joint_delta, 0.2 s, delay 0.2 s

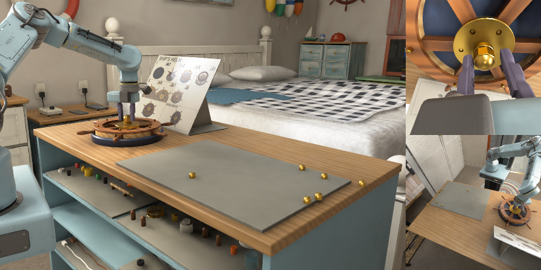R joints -69 63 -56 77 29 81 125, 528 402 72, 0 -1 -100, -64 77 -1, 34. Torso joints 504. Base. Camera 95 -767 332, 51 82 -25, 85 -53 1

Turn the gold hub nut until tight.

R524483550486464473358500 B500500500
